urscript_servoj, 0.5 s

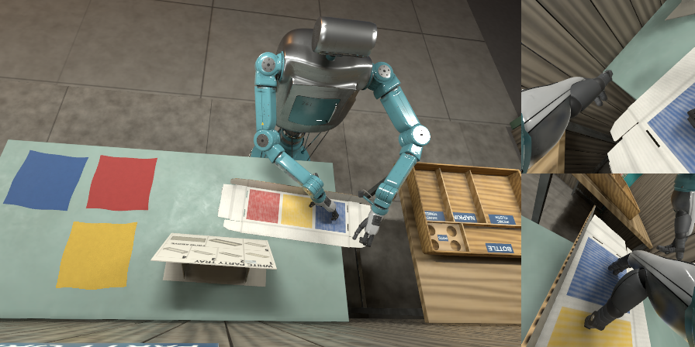R joints 56 0 -57 61 49 -55 -21, 549 76 815, 7 -1 -100, 43 90 2, 96, tips 15 -10 122, 21 106 124, 4 107 125. L joints 80 36 -86 72 54 -44 39, 665 218 892, 8 -2 -100, -98 17 -9, 0, tips 64 -95 80, 23 -80 105, 5 -84 111. Torso joints 306. Base. Camera 960 -376 2076, -42 11 -90, 0 99 13
servoj([0.9851, -0.0026, -1.0034, 1.0597, 0.8524, -0.9573, -0.3689]) # right
rq_move(0) # right
set_thumb([0.015, -0.010, 0.122]) # right
set_index([0.021, 0.106, 0.124]) # right
set_middle([0.004, 0.107, 0.125]) # right
servoj([1.3932, 0.6335, -1.4933, 1.2614, 0.9367, -0.7677, 0.6780]) # left
rq_move(255) # left
set_thumb([0.064, -0.095, 0.080]) # left
set_index([0.023, -0.080, 0.105]) # left
set_middle([0.005, -0.084, 0.111]) # left
set_torso([0.306])
set_base([0.000, 0.000, 0.0000])

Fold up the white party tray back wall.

servoj([0.9787, -0.0202, -1.0137, 1.0023, 0.8623, -0.9529, -0.3923]) # right
rq_move(25) # right
set_thumb([0.020, -0.007, 0.123]) # right
set_middle([0.005, 0.104, 0.127]) # right
servoj([1.3577, 0.5148, -1.4765, 1.0295, 1.0376, -0.6857, 0.5571]) # left
set_index([0.023, -0.081, 0.105]) # left
set_torso([0.305])
set_base([0.000, 0.000, -0.0001])
